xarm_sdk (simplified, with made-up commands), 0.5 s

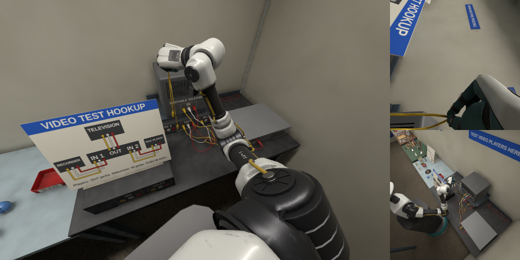R 561 -302 455, 77 -26 -57, 51 80 32, 0, tips 13 39 123, 18 46 124, 7 45 62, -10 43 56, -22 42 51. Base. Head -38 45. Camera 67 -55 669, 53 -43 -73, -62 -79 1
arm.set_servo_cartesian([560.7, -301.8, 455.5, 150.7, 48.8, 124.4])
arm.set_gripper_position(0)
arm.move_thumb(13.4, 38.8, 123.4)
arm.move_index(17.6, 45.5, 123.7)
arm.move_middle(6.6, 45.2, 62.5)
arm.move_ring(-9.8, 43.4, 55.6)
arm.move_little(-21.9, 41.7, 50.6)
base.move(0.0, 0.0, 0.0)
head.move(-38.2, 45.2)

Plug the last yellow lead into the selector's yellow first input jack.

arm.set_servo_cartesian([551.4, -301.5, 400.0, 160.3, 48.5, 133.1])
arm.move_thumb(17.1, 53.1, 118.2)
arm.move_index(20.3, 32.6, 117.5)
arm.move_middle(6.6, 44.4, 63.1)
arm.move_ring(-9.9, 43.7, 55.5)
arm.move_little(-21.6, 41.7, 50.6)
base.move(0.0, 0.1, 0.0)
